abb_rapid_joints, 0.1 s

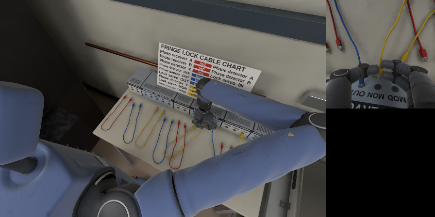R joints 107 46 -123 119 -74 -3 73, 645 -314 41, 0 -13 -99, 5 99 -13, 3, tips 0 -14 158, 15 9 160, -15 12 160. Torso joints 746. Base. Camera 135 -369 1001, 45 31 -84, 47 -88 -7
MoveAbsJ [106.6,45.8,-122.9,118.9,-73.7,-2.6,72.7], vmax, fine, tool0;
g_MoveTo 2.8;
Set_thumb [0.0,-14.5,158.2];
Set_index [15.2,9.3,159.7];
Set_middle [-15.2,12.3,159.7];
Set_torso [745.7];
Set_base [0.0,0.0,0.0];

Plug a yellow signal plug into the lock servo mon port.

MoveAbsJ [106.9,44.0,-123.9,117.4,-74.4,-3.2,67.7], vmax, fine, tool0;
g_MoveTo 0.0;
Set_thumb [0.0,1.0,149.1];
Set_index [15.2,-3.0,152.9];
Set_middle [-15.2,-1.2,152.7];
